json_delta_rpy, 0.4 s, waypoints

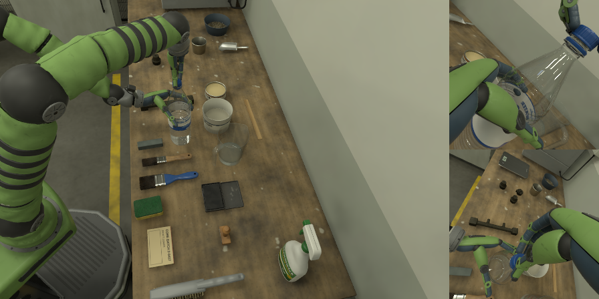R 644 -285 323, -15 -7 -99, 85 51 -16, 28, tips 15 20 147, 23 61 143, 6 63 143. L 633 -309 174, 3 -94 -34, -100 -3 -1, 83, tips 15 7 147, 23 -90 144, 6 -92 144. Camera 88 -789 1002, 51 26 -82, 56 -83 8

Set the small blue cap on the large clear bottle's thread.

{"right": {"position": {"x": 1.2, "y": 0.3, "z": -2.3}, "rotation": {"roll": -0.2, "pitch": -0.4, "yaw": -43.2}, "grip": 0.10, "thumb": {"thumb_x": 1.1, "thumb_y": 9.7, "thumb_z": -0.3}, "index": {"index_x": -0.9, "index_y": -4.8, "index_z": -0.9}, "middle": {"middle_x": -0.7, "middle_y": -3.3, "middle_z": -0.8}}, "left": {"position": {"x": 0.2, "y": 0.1, "z": -0.2}, "rotation": {"roll": 0.3, "pitch": 0.4, "yaw": 0.1}, "grip": 0.58, "thumb": {"thumb_x": 1.0, "thumb_y": -25.0, "thumb_z": 3.0}, "index": {"index_x": -1.8, "index_y": 24.2, "index_z": -1.4}, "middle": {"middle_x": -1.0, "middle_y": 14.0, "middle_z": -2.0}}}
